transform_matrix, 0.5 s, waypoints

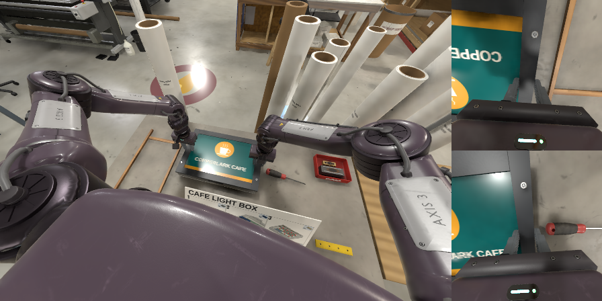R 512 16 944, 2 0 -100, 15 -99 0, 32. L 456 388 944, 2 0 -100, -16 99 0, 32. Base. Head 23 57. Camera 121 30 1620, 49 21 -84, 39 -92 0
right matrix: 0.988 0.154 0.020 0.512 0.154 -0.988 0.002 0.016 0.020 0.001 -1.000 0.944; gripper: 0.032
left matrix: -0.987 -0.157 0.020 0.456 -0.157 0.988 0.002 0.388 -0.020 -0.001 -1.000 0.944; gripper: 0.032
base: 0.000 0.000 0.000
head: 0.399 0.999

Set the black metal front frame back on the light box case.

right matrix: 0.988 0.154 0.027 0.513 0.154 -0.988 0.005 0.016 0.028 0.000 -1.000 0.942; gripper: 0.042
left matrix: -0.987 -0.157 0.027 0.456 -0.157 0.988 0.004 0.387 -0.027 0.000 -1.000 0.943; gripper: 0.047
